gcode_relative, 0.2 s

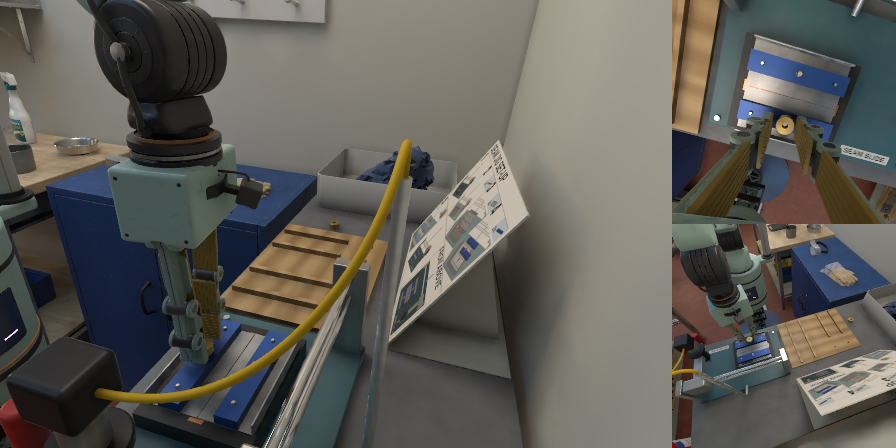R 637 -38 78, 0 0 -100, 14 -99 0, 34. Camera 899 -373 439, -23 87 -44, 96 28 5

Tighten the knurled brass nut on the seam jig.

G91 G1 X-0.2 Y0.1 Z-0.5 A0.0 B0.0 C16.3 S34.2
